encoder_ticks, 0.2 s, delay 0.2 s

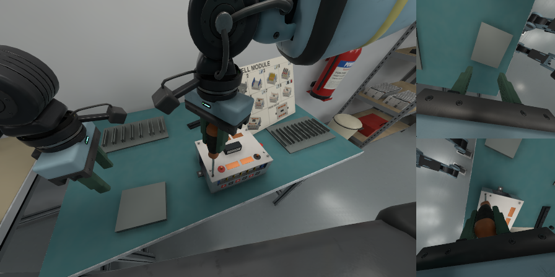R joints 155 23 -105 112 -55 78 131, 383 -54 248, 0 1 -100, 77 63 0, 29. L joints 123 50 -79 128 105 -100 3, 371 195 193, -1 0 -100, -98 -21 1, 52. Torso joints 419. Base. Head -9 47. Camera 185 -12 477, 67 -10 -73, -15 -99 0
3806,2307,848,3320,1418,2940,3541,29,3451,2613,1147,3508,3245,910,2077,52,419,0,0,2048,1949,2583

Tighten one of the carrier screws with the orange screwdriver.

3786,2314,882,3315,1409,2970,3559,0,3448,2613,1145,3510,3243,911,2077,52,421,0,0,2048,1949,2583
